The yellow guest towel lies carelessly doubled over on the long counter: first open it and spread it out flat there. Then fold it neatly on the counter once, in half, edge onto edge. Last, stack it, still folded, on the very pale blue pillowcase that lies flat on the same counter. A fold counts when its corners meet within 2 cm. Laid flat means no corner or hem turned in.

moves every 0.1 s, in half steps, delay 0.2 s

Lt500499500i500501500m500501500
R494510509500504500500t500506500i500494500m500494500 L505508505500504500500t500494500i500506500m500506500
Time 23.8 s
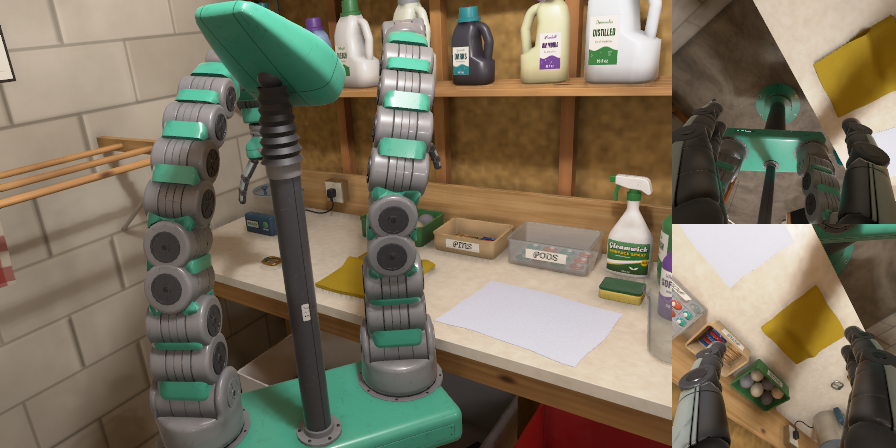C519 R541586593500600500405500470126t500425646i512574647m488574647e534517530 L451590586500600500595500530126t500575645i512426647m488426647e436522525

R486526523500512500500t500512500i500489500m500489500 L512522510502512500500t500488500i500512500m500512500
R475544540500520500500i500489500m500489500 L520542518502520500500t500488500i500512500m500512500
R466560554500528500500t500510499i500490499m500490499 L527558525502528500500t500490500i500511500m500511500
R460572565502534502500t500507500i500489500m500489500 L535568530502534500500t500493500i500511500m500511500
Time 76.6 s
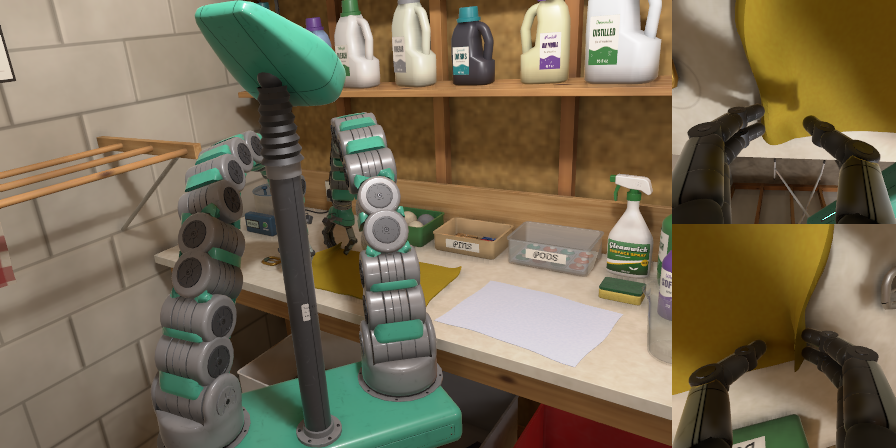C519 R488663662481597515424476560038t500473645i512527646m488528647e507558600 L458658624501600500578500438042t500530646i512471647m488471646e438559571

R509498494513500516500t500524489i500479493m500478492e557496478 L509504494
R507498493514500518500t500484507i500511504m500511504e557500480 L507504494
R507500496511500514500t500478510i500517507m500517507e548504486 L505502497
Rt500478509e524502495 L504500499
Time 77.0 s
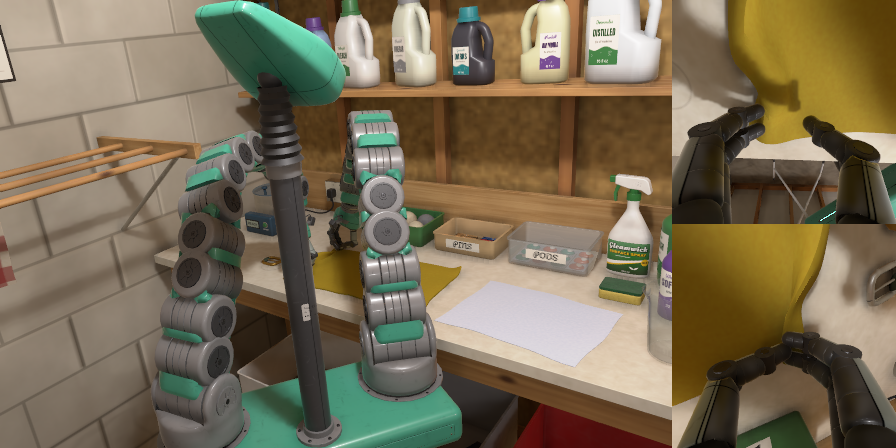C519 R489662661469592525428460557000t500498636i512507641m488506641e519557595 L460659622500600500578500438042t500530646i512471647m488471646e439560570

Rt500490503
hold
R500500500 L500500500
Rt500498501
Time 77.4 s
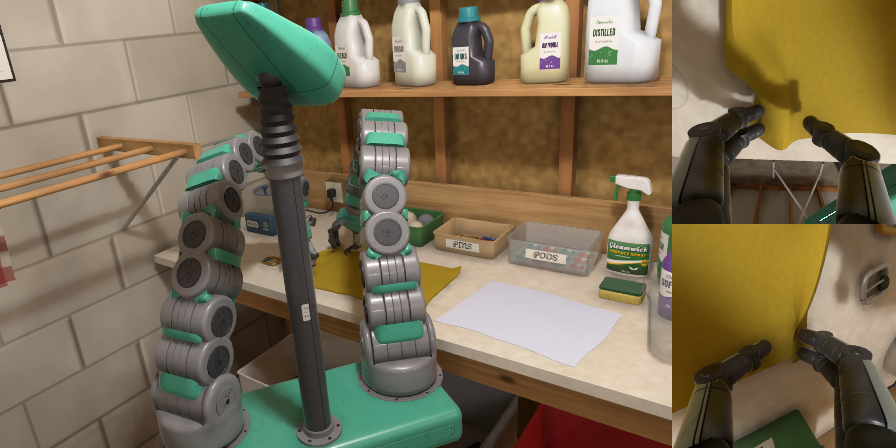C519 R490662660467591526429457556028t500477645i512522647m488522646e522558595 L460659622501600500578500438042t500530646i512471647m488471646e440559570

R498500500497500496500t500497501 L500500500500500498500
R498500502492500489500 L498502500497500496500
R497500505486500482500 L498504502495500495500
R493500506481500475500 L496506503492500491500
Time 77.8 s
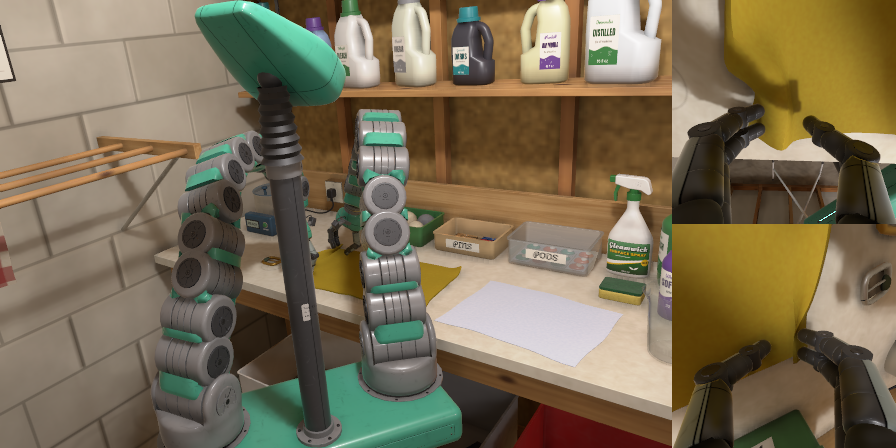C519 R490662661470592524427462557029t500476645i512523647m488522646e518557596 L460659622502600499578498438042t500530646i512471647m488471646e439560570

R491500508478500474500 L496506501489500488500
R491500508476500472500t500501500 L494508501489500488500
R489500508478500472500 L495508503489500486500
R489508508478500472500 L493508506486500482500
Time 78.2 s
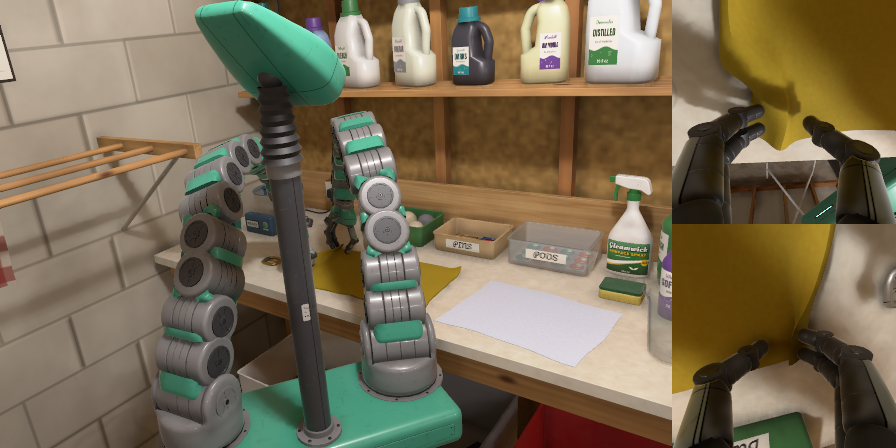C519 R489662662489599508422486561031t500475646i512523647m488523646e502559602 L460661622509599492578488438042t500530646i512471647m488471646e434563574

R491508508478500474500 L491508506486500482500
R491508508481500475500 L489510506487500484500
R485506515486500480500 L484508511492500489500
R478504523489500488500 L476504515
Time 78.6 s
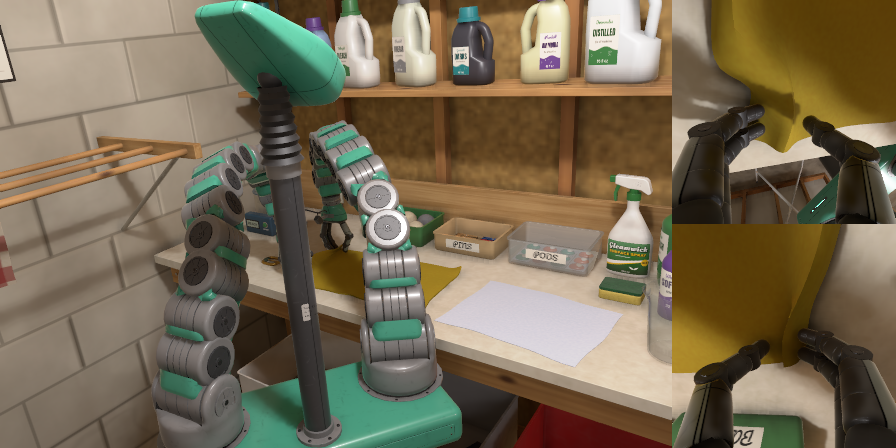C519 R487663663510599493422512561029t500476646i512523647m488523646e491568611 L458662624522596482575472440042t500530646i512471647m488471646e428569580

R473502528494500493500 L471502518500500498500
R472502532497500496500 L467502521
R473498530498500498500 L469498520500500502500
R475490527 L473492516501500504500i500498500
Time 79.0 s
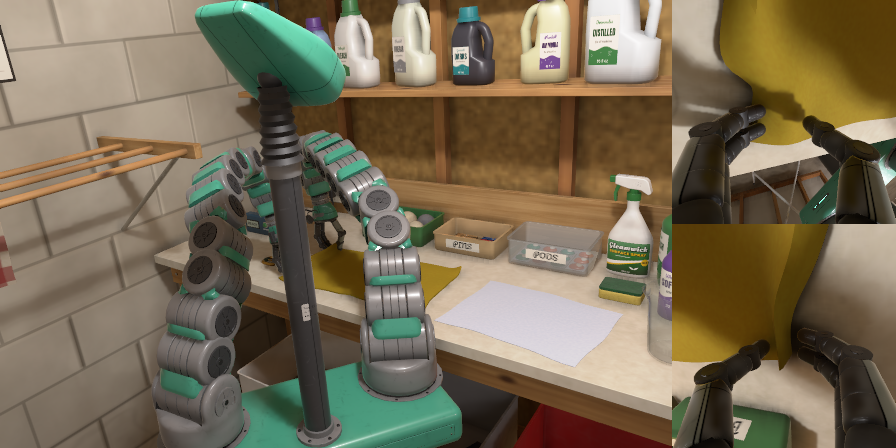C519 R481664668517598487423521560029t500476646i512523647m488523646e488578620 L452662627525595481575469441041t500530646i512472646m488472646e424572583

R483476518503500505500 L482476510506500509500
R497458505508500511500 L495458503511500514500i500499500
R507448494513500516500 L507450496514500518500
R515448485516500519500 L513450491514500520500
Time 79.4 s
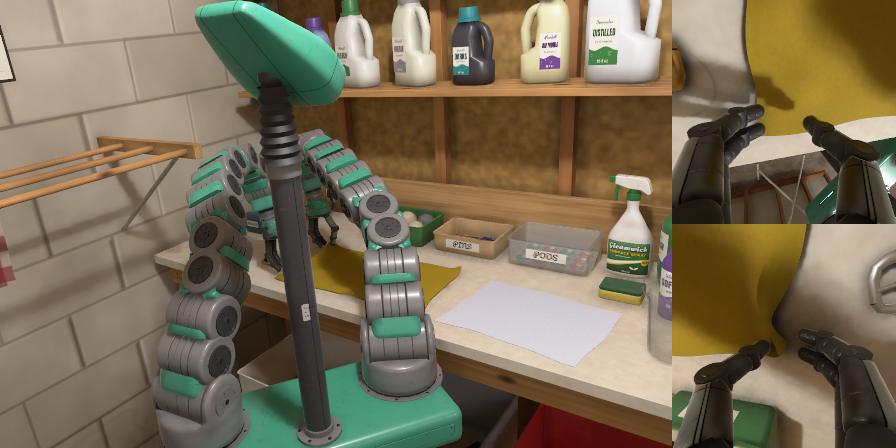C519 R478658672514598489423517561029t500476646i512523647m488523646e488577621 L448657630519597486576476440042t500530646i512470647m488471646e425568581

R522452479514500520500 L516452491514500520500
R522462479511500516500 L517466493513500516500
R517474484509500513500 L515480493508500511500
R509490492 L507488496
